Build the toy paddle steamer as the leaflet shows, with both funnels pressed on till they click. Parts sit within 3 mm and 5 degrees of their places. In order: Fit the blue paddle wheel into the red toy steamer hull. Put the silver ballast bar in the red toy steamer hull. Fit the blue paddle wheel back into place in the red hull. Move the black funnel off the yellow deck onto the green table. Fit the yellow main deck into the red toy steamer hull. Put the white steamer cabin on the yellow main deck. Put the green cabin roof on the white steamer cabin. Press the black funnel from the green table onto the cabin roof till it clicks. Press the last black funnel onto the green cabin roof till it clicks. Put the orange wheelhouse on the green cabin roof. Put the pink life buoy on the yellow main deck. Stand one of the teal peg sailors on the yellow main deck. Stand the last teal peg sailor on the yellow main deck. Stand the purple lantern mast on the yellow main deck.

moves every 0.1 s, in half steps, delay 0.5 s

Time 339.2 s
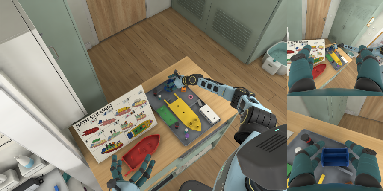C558 R522789454434564539551500586049t519467631i519533631m481540632r481460632e602722378 L477683297520518596592462488112t519566631i519434631m481434631r481566631e492716186

R478470360498470501500m500474495r500526495
R478474360498470501500m500473495r500527495
R478478359498470501500m500472494r500528494
R478480359498470501500m500470493r500529493
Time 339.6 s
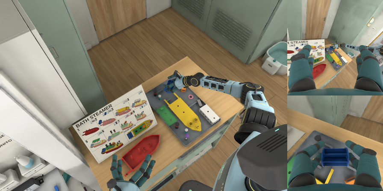C558 R521781445431564534545500589050t519467631i519533631m481540632r481460632e611716380 L477683297520518596592462488112t519566631i519434631m481434631r481566631e492716186

R478480359498470501500m500469493r500530493
R474480361498468501500m500468492r500531492
R469480364498468501500m500468492r500533492
R463482365498468501500m500467491r500534491
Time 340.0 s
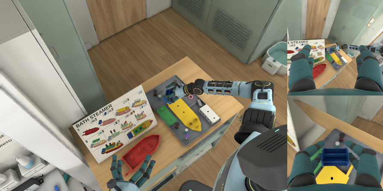C558 R517776422427564523530500596050t519467631i519533631m481540632r481460632e620710380 L477683297520518596592462488112t519566631i519434631m481434631r481566631e492716186

R457480368501468502500m500466491r500535491
R452480371500468500500m500465490r500536490
R444480373500466500500m500464490r500537490
R437480377498466501500m500463489r500538489
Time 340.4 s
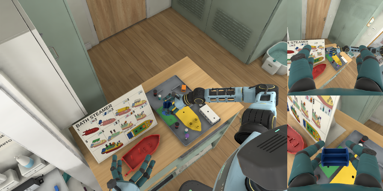C558 R513773399424564510513500599050t519467631i519533631m481539632r481460631e624711376 L477683297520518596592462488112t519566631i519434631m481434631r481566631e492716186

R430478381498466501500m500462489r500539489
R423478385498466501500m500461488r500540488
R416478389498466501500m500460488
R410478394499464503500r500541488
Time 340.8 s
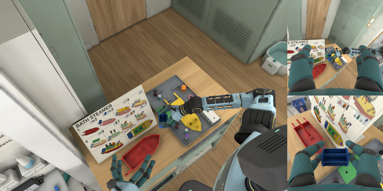C558 R506771377424564496495500600050t519467631i519533631m481539631r481461631e623716373 L477683297520518596592462488112t519566631i519434631m481434631r481566631e492716186

R404478400499464503500m500459487r500542487
R400478405501466502500m500458487
R397480407500466500500r500543487
R393486409500466500500m500457486r500544486
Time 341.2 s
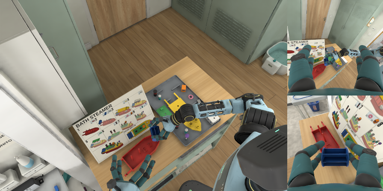C558 R494768357426564482477500597050t519467631i519533631m481539631r481461631e613724372 L477683297520518596592462488112t519566631i519434631m481434631r481566631e492716186

R393492409500466500500r500545486
R394506411500466500500m500456486
R401522414501468502500m500455486
R417542427499474503500
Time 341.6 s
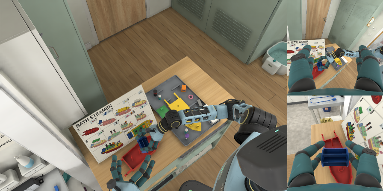C558 R478765340430564468458500591050t519467631i519533631m481539631r481461631e595731369 L477683297520518596592462488112t519566631i519434631m481434631r481566631e492716186

R439554445499480503500
R462558466
R480552481501494502500
R493536492
